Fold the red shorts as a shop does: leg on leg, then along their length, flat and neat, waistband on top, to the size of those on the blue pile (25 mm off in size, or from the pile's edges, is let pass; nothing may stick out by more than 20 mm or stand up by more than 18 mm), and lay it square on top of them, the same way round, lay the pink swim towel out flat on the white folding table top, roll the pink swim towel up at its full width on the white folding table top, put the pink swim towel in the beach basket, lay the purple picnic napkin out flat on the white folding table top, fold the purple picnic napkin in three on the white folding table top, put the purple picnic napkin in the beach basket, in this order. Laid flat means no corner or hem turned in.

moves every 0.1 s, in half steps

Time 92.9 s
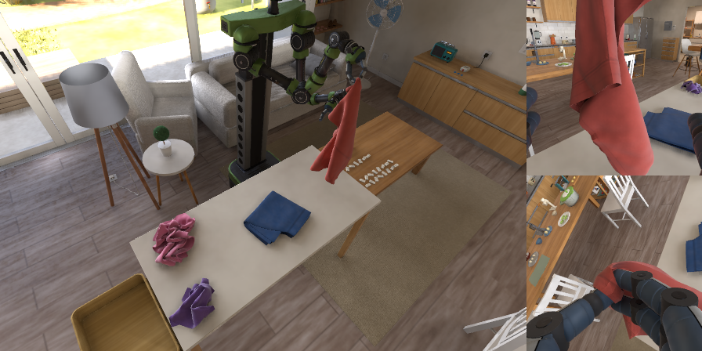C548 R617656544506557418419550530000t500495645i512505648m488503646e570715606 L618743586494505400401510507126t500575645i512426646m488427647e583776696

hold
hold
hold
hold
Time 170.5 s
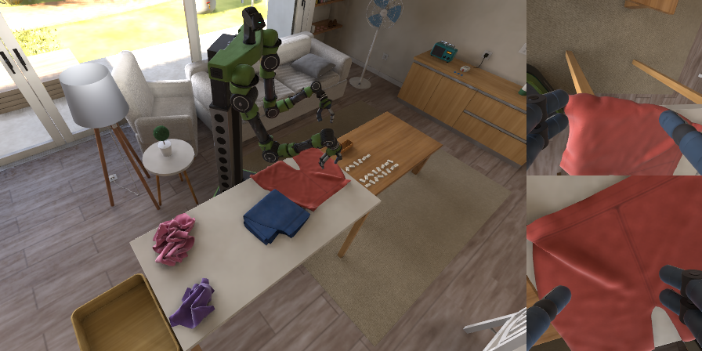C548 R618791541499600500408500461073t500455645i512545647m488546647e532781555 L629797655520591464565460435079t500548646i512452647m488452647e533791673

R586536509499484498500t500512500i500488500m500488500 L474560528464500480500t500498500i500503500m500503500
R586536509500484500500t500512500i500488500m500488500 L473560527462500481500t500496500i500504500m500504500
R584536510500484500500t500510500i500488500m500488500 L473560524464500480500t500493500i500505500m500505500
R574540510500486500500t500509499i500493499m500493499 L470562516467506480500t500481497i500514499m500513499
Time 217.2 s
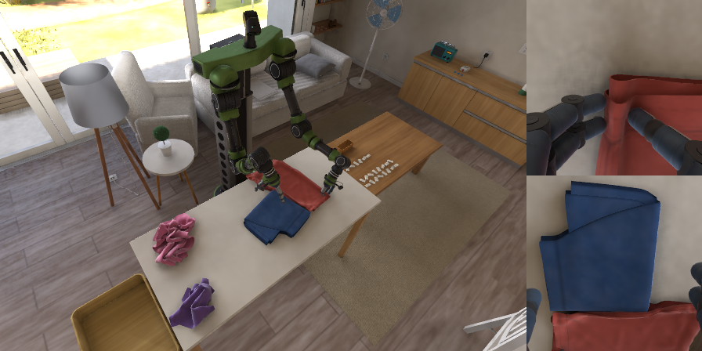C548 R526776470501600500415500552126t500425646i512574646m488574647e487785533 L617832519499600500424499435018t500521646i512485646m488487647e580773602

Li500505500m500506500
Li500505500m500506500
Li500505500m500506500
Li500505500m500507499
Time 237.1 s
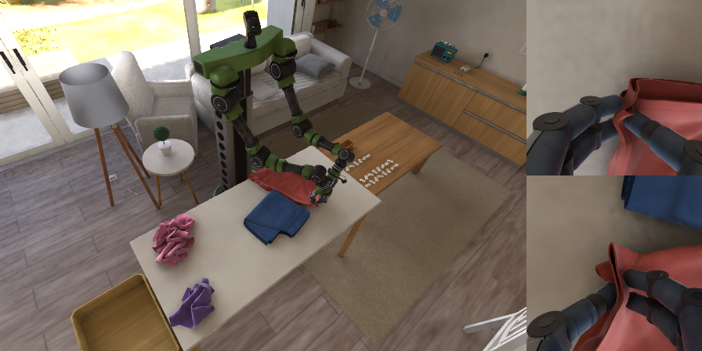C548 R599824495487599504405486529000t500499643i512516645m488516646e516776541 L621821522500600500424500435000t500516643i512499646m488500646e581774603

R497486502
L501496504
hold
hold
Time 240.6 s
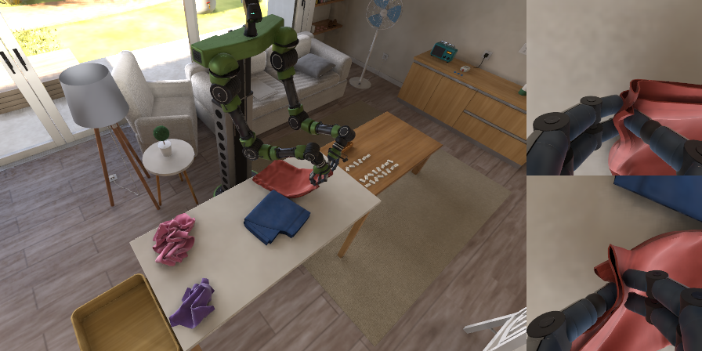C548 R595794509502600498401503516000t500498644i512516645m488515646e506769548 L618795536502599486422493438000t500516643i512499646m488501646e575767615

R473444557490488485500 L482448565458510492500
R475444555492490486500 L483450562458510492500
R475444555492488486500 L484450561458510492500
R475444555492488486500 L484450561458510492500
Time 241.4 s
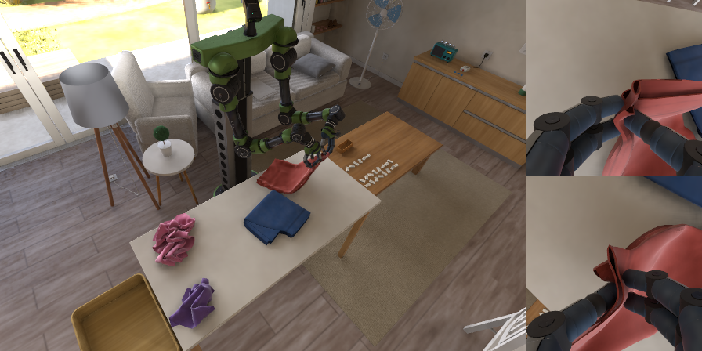C548 R587776526521597489402521503000t500498644i512515645m488514646e494774556 L612777553506581442415474454000t500516643i512499645m488501646e560775636

R475444555490488485500 L484450561458510492500
R475444555492488486500 L486448560459510494500
R479436547490494490500 L487440551466506496500
R482430542489500496500 L489432544473504498500
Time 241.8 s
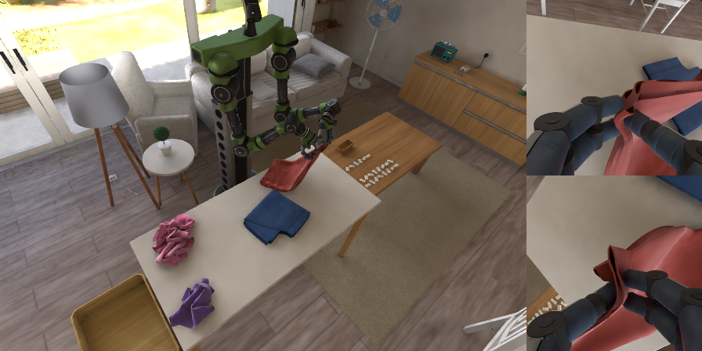C548 R584766534529595485404529497000t500498644i512515645m488514646e490775559 L609768561506567426412468465000t500516643i512499645m488501645e553776641

R484424535487504500500 L490426539480502498500
R488422533487506503500 L490424536483500498500
R486422531487506503500 L490424533484500500500
R486422531487506503500 L490424533483500501500
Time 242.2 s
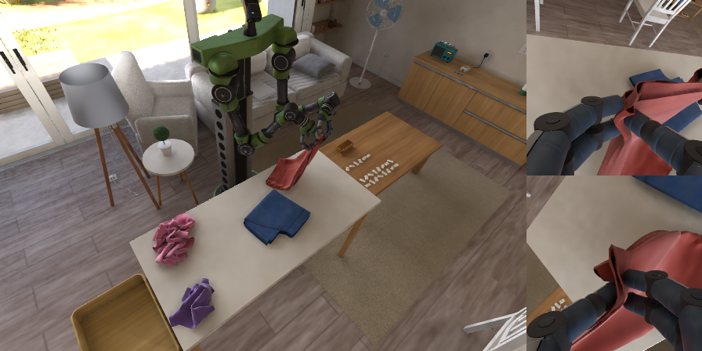C548 R581754539528593478404528498000t500498644i512515645m488514646e497773561 L606755565506560420411466468000t500516643i512499645m488501645e553776642

R486420531487506503500 L489424534483500501500
R486420531487506503500 L489422534483500498500
R486420534487508503500 L490422536483500498500
R488422533488508501500 L490424533484502500500
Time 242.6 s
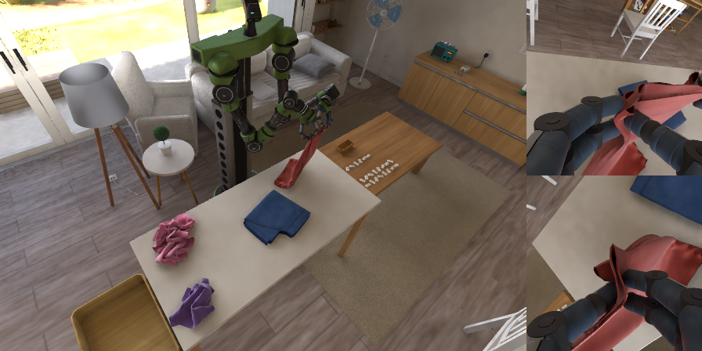C548 R579742543527592471404527499000t500498644i512515645m488514646e507770564 L604744569506553415411464471000t500516643i512500645m488501645e555776642

R489426521489510499500 L492426522490504500500
R491428507491512495500 L493428511496508498500
R492430496492516493500 L496430498500510497500
R494432489493518491500 L497432492502512496500
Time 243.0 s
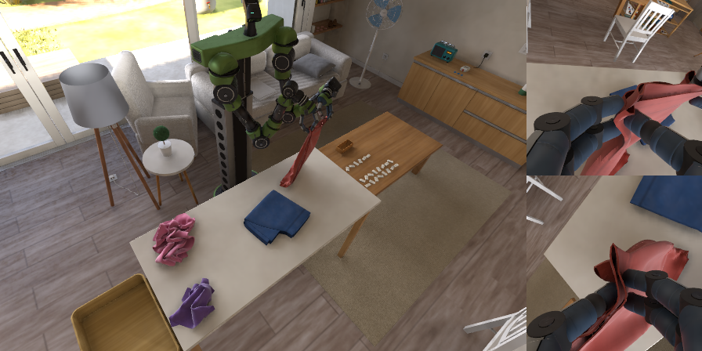C548 R578729545527589464405530505000t500498644i512515645m488514646e516765567 L603731571503550413410465476000t500516643i512500645m488501645e562775641

R496432488493518491500 L497434492502512496500
R497432490493516491500 L497432492502512496500
R495432491493516491500 L495432494503512498500
R495432491493516491500 L495432494503514498500
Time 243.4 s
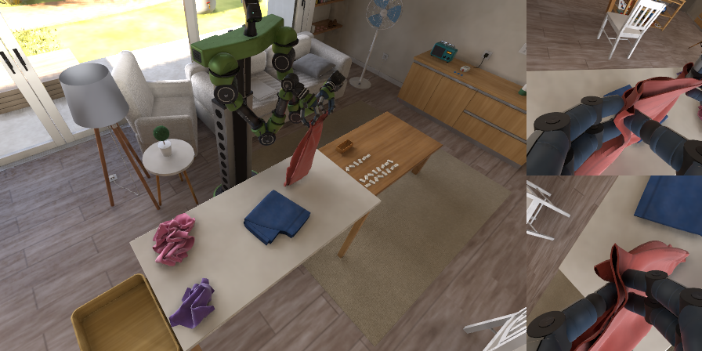C548 R577719542528587459407535512000t500498644i512515645m488514646e524760570 L602721569499551414408467481000t500516643i512499645m488501645e575772637

R495432491493518491500 L497432492503514498500
R497436492494516492500 L497436492502512496500
R498454494495512494500 L498454494502508496500
R499474498
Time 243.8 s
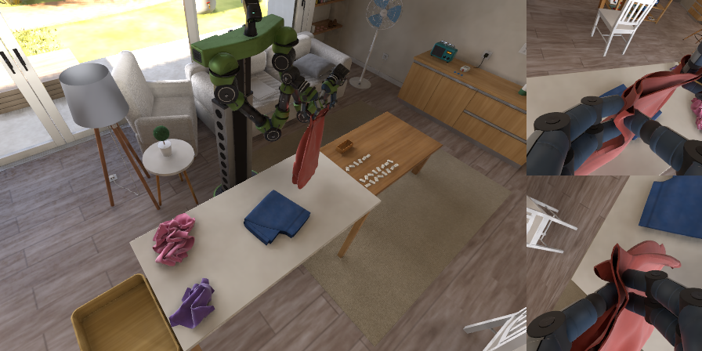C548 R576708540528584453410540519000t500498644i512515645m488514646e531754572 L601710567494553415406469487000t500516643i512499645m488501645e587766633

hold
hold
hold
hold
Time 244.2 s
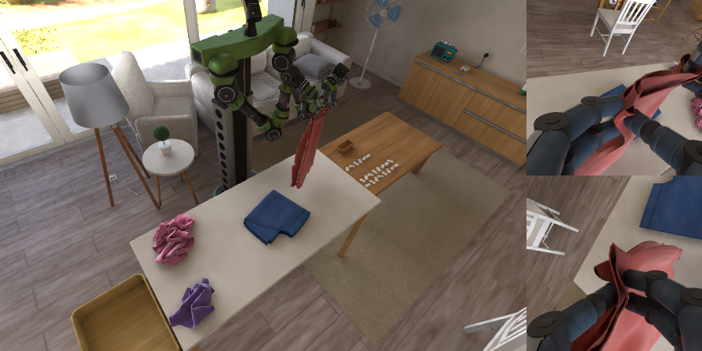C548 R576708540528583453411541519000t500498644i512515645m488514646e532753573 L600709567494553415406469487000t500516643i512499645m488501645e589765632

hold
hold
hold
hold
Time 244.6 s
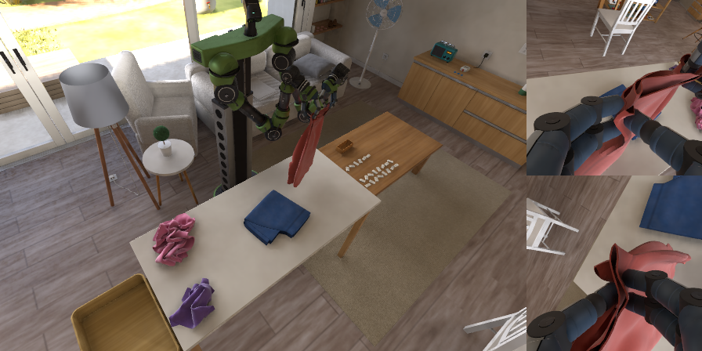C548 R576708540528583453411541519000t500498644i512515645m488514646e532753573 L601710567494553415406469487000t500516643i512499645m488501645e589765632

hold
hold
hold
hold
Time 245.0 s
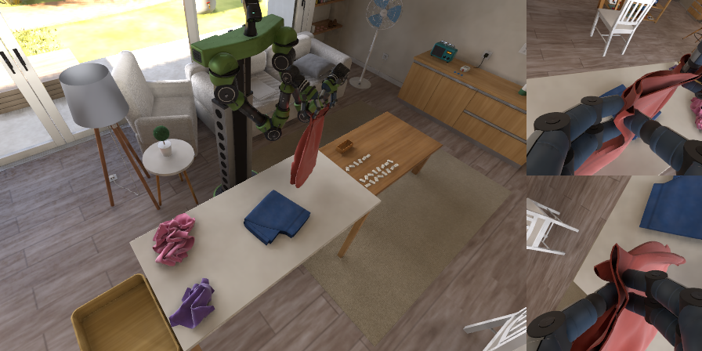C548 R576708540528583453411541519000t500498644i512515645m488514646e532753573 L600710567494553415406469487000t500516643i512499645m488501645e589765632

hold
hold
hold
hold
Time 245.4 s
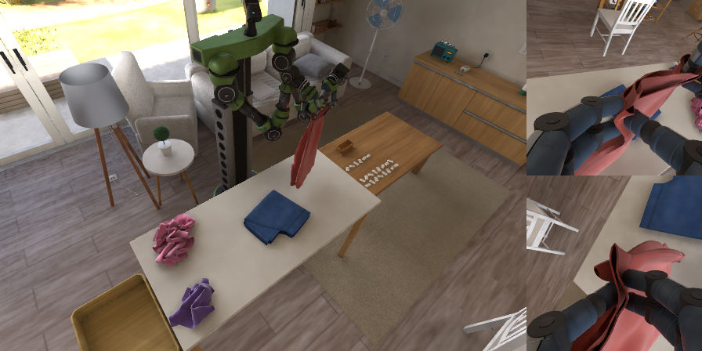C548 R576708540528583453411541519000t500498644i512515645m488514646e532753573 L600710567494553415406469487000t500516643i512499645m488501645e589765632

hold
hold
hold
hold
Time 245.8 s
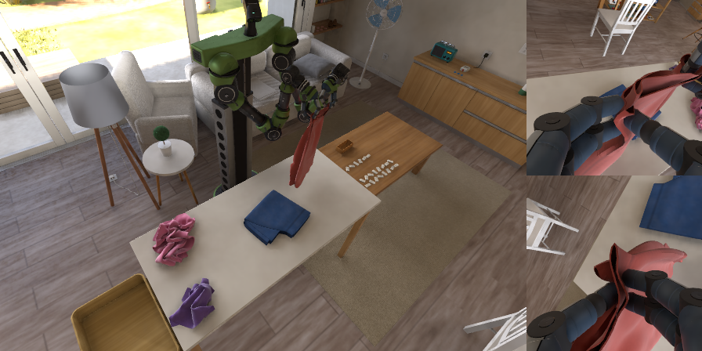C548 R576708540528583453411541519000t500498644i512515645m488514646e532753573 L600710567494553415406469487000t500516643i512499645m488501645e589765632

hold
hold
hold
hold
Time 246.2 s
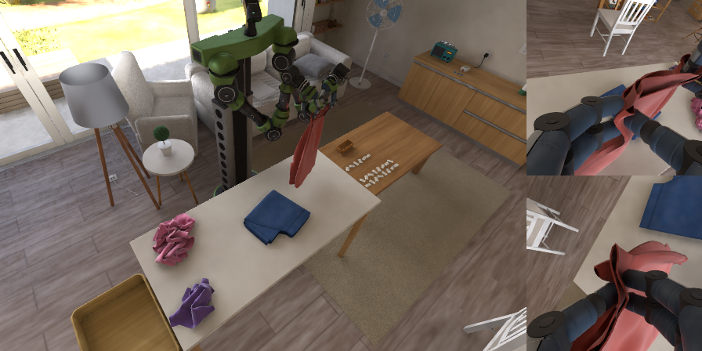C548 R576708540528583453411541519000t500498644i512515645m488514646e532753573 L600710567494553415406469487000t500516643i512499645m488501645e589765632

hold
hold
hold
hold
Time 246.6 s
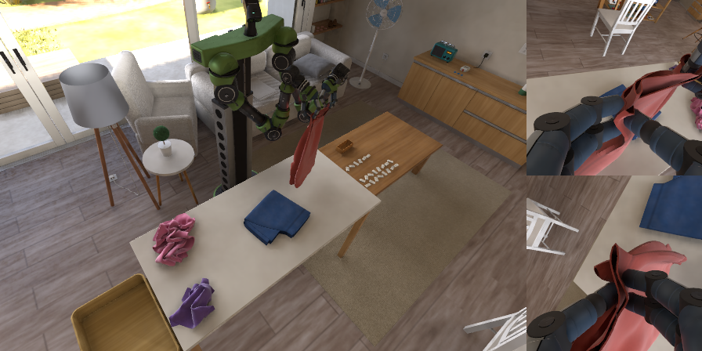C548 R576708540528583453411541519000t500498644i512515645m488514646e532753573 L600710567494553415406469487000t500516643i512499645m488501645e589765632

hold
hold
hold
hold
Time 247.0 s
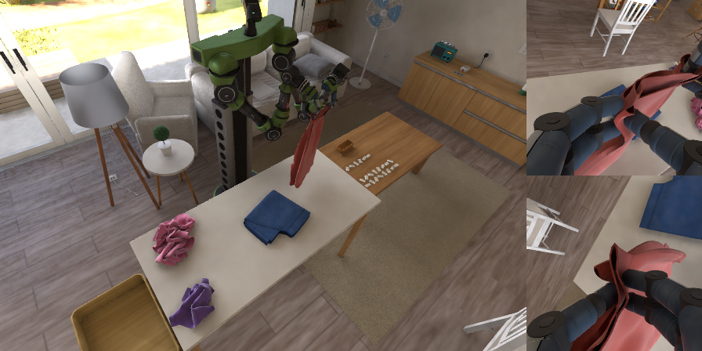C548 R576708540528583453411541519000t500498644i512515645m488514646e532753573 L600710567494553415406469487000t500516643i512499645m488501645e589765632

hold
hold
hold
hold
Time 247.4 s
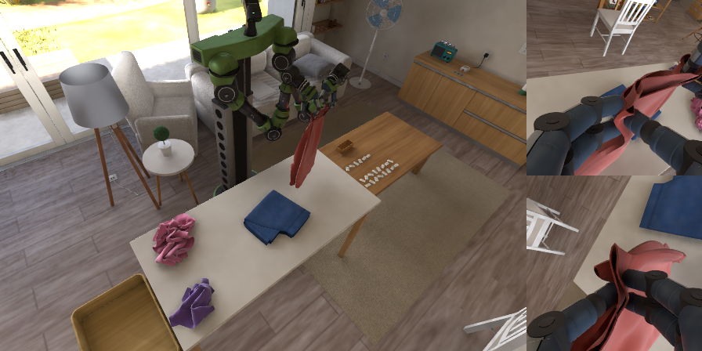C548 R576708540528583453411541519000t500498644i512515645m488514646e532753573 L600710567494553415406469487000t500516643i512499645m488501645e589765632

hold
hold
hold
hold
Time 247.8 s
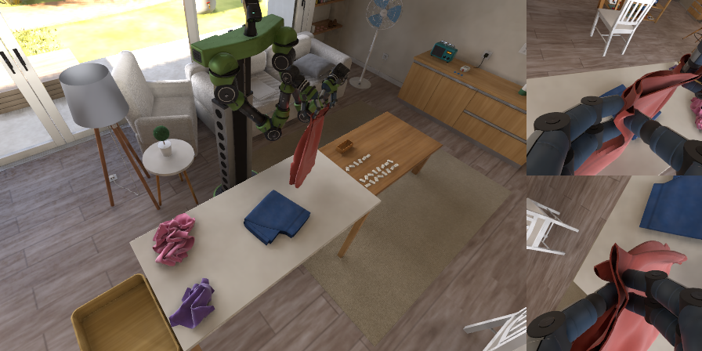C548 R576708540528583453411541519000t500498644i512515645m488514646e532753573 L600710567494553415406469487000t500516643i512499645m488501645e589765632

hold
hold
B500500499
B500500490
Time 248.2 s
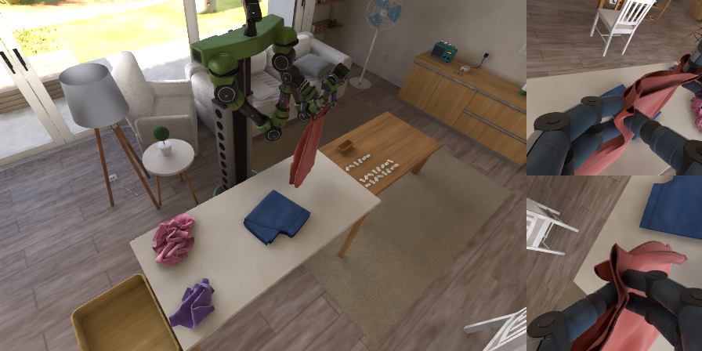C548 R576708540528583452411541519000t500498644i512515645m488514646e532753573 L600710567494553415406469488000t500516643i512499645m488501645e589765632

B500499474
B501498456
B501497443
B501497436
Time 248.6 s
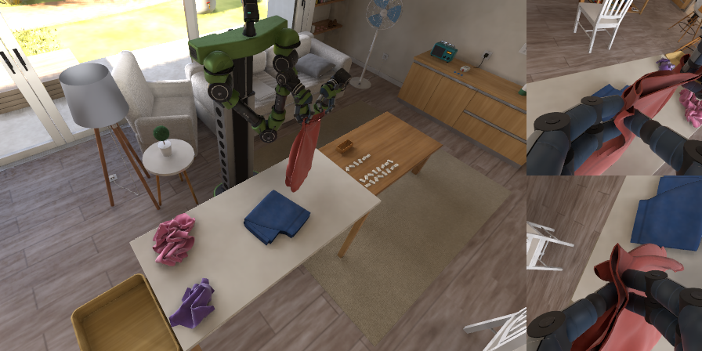C548 R564708529521583449414541531000t500498644i512515645m488514646e526753568 L592710552482553417405469501000t500516643i512500645m488502645e590765620

B501497435
B502497441
B501498454
B500499471
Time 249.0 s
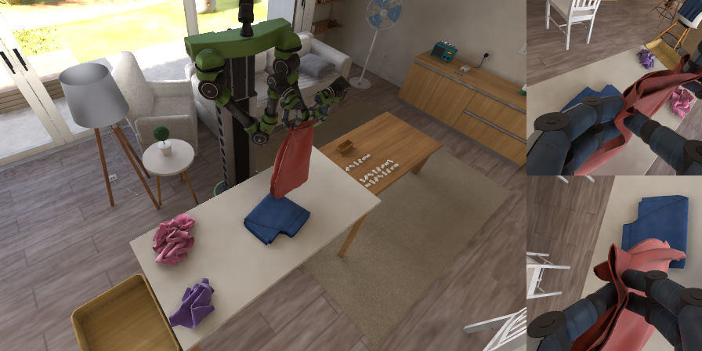C548 R549708517513583447420541544000t500499644i512515645m488514646e517753562 L580710536470553421406469515000t500516643i512500645m488502645e588765603

hold
hold
hold
hold
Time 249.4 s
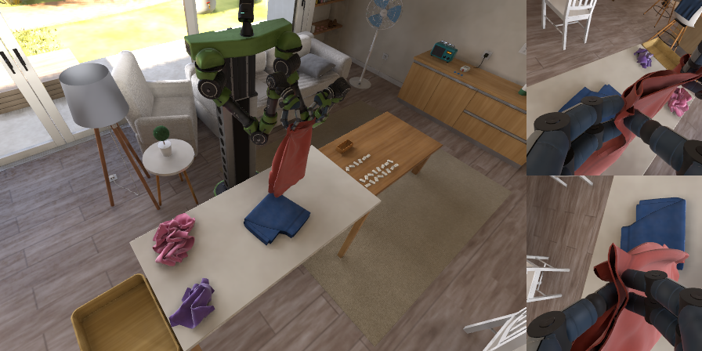C548 R549708517513583446420541545000t500499644i512515645m488514646e516753562 L580710536469553421406469516000t500516643i512500645m488502645e588765601

hold
hold
hold
hold
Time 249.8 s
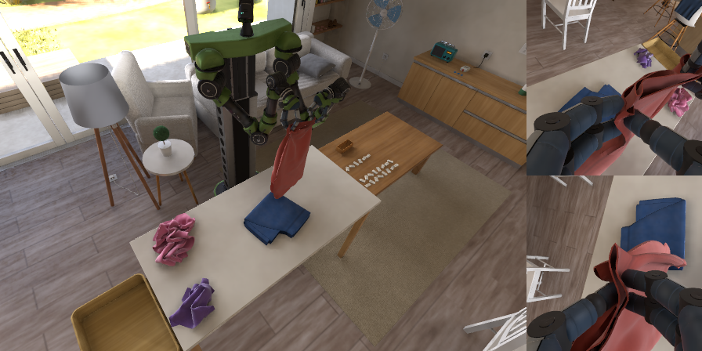C548 R548708517513583446420541545000t500499644i512515645m488514646e516753561 L580709535469553421406469516000t500516643i512500645m488502645e588765601

R502500506 L502500506
R502500506
hold
hold
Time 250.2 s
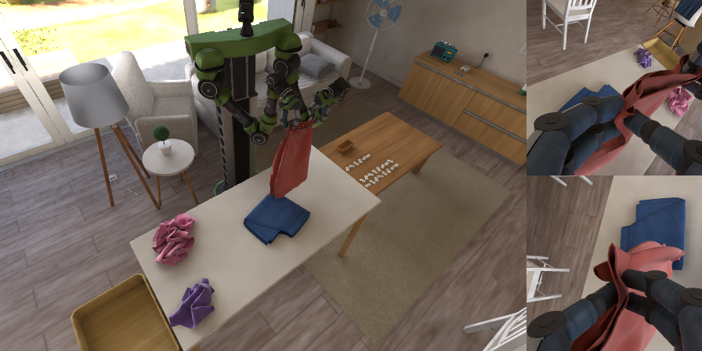C548 R548707517513583446420541545000t500499644i512515645m488514646e516753562 L579709536469553421406469516000t500516643i512500645m488502645e588765601

hold
hold
hold
hold
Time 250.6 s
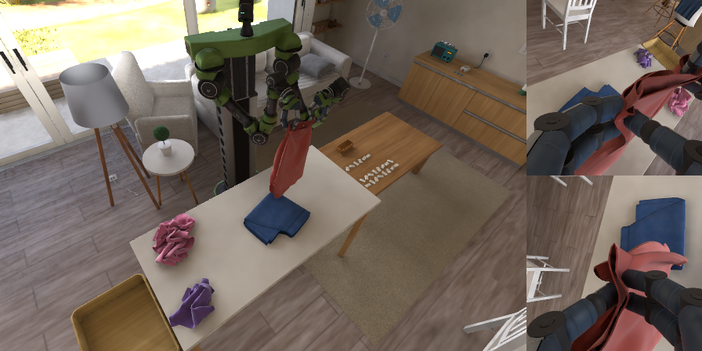C548 R548707517513583446420541545000t500499644i512515645m488514646e516753562 L579709536469553421406469516000t500516643i512500645m488502645e588765601

hold
hold
hold
hold
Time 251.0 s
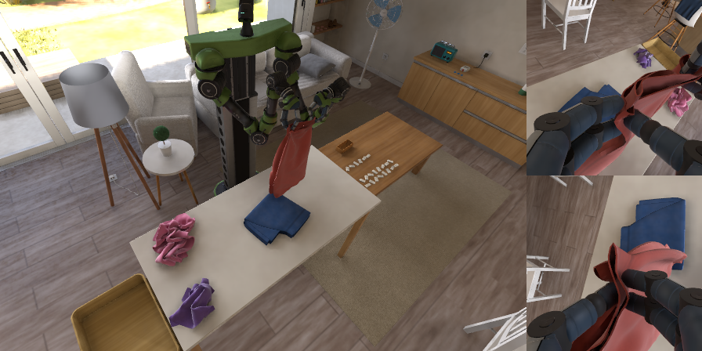C548 R548707517513583446420541545000t500499644i512515645m488514646e516753562 L579709536469553421406469516000t500516643i512500645m488502645e588765601

hold
hold
hold
hold
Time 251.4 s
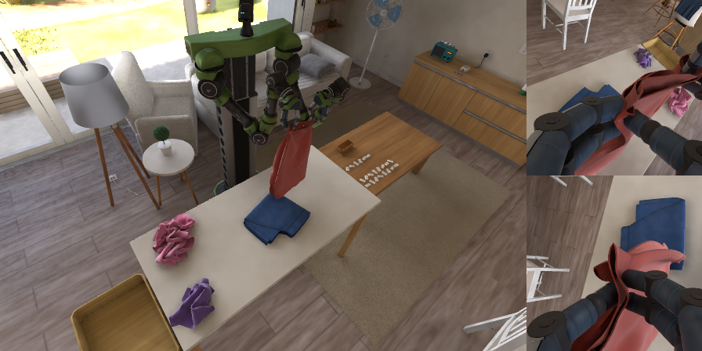C548 R548707517513583446420541545000t500499644i512515645m488514646e516753562 L579709536469553421406469516000t500516643i512500645m488502645e588765601

hold
hold
hold
hold
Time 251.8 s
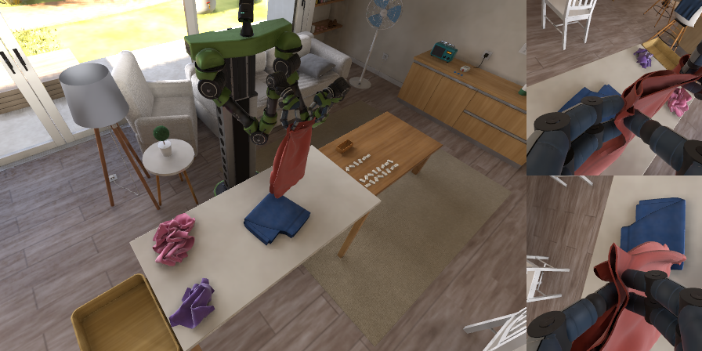C548 R548707517513583446420541545000t500499644i512515645m488514646e516753562 L579709536469553421406469516000t500516643i512500645m488502645e588765601

hold
hold
hold
hold
